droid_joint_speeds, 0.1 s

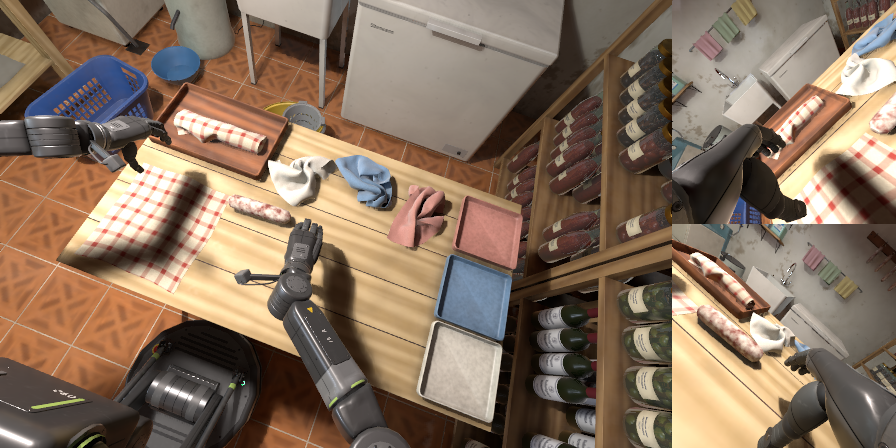R joints 96 70 -114 120 28 -42 73, 490 -278 71, 25 5 -97, 95 17 26, 96, tips 15 -13 123, 21 106 124, 4 107 125, -13 107 122, -28 104 102. L joints 100 42 -101 102 60 -59 61, 559 135 153, 9 -1 -100, -98 18 -9, 80, tips 15 1 124, 21 -94 126, 4 -94 125, -13 -95 121, -28 -96 107. Torso joints 330. Base. Camera 254 -382 858, 39 4 -92, 33 -94 9

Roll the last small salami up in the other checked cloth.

[-0.01, 0.03, -0.02, -0.05, 0.02, 0.09, -0.03, 0.00, 0.000, 0.000, 0.000, 0.000, 0.000, 0.000, 0.000, 0.000, 0.000, 0.000, 0.000, 0.000, 0.000, 0.000, 0.000, 0.00, -0.07, 0.00, -0.04, 0.00, -0.03, 0.02, 0.16, 0.000, 0.000, 0.000, 0.000, 0.000, 0.000, 0.000, 0.000, 0.000, 0.000, 0.000, 0.000, 0.000, 0.000, 0.000, 0.000, -0.082, 0.251, 0.00]
